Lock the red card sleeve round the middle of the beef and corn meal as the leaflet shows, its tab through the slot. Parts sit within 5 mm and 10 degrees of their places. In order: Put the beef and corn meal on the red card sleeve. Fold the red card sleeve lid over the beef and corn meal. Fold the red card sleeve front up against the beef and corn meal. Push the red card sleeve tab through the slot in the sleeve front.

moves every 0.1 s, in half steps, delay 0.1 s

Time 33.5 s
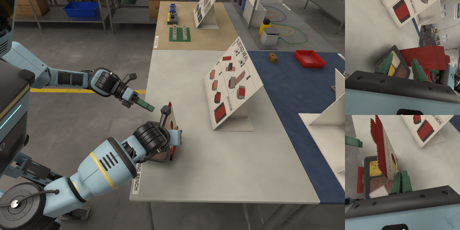C544 R502648375531570564595479478003e421620297 L480651410584546472518427434047e396665480

L480512486475498523500
L478512482473498522497
L476512481474500520500
L476512481473502519497
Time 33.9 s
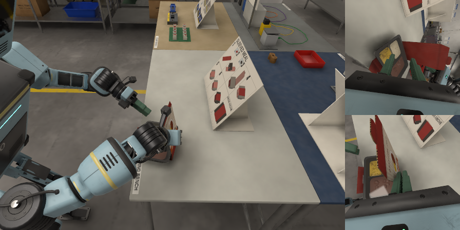C544 R502648375531570564595479478003e421620297 L476653407577553465531421448042e396666479

L474512480471504518500
L474514478472506516496
L473514475471508513500
L471516474469510510497e465530496
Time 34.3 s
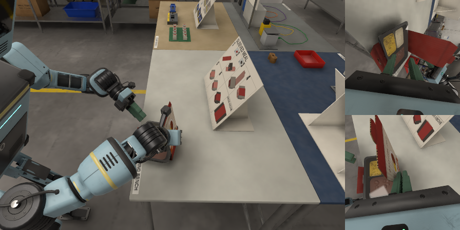C544 R502648375531570564595479478003e421620297 L470656403569553451540416464035e392670479

L471518471469512505500
L473518470470514499500
L476520470472516493500
L481522473474518489500
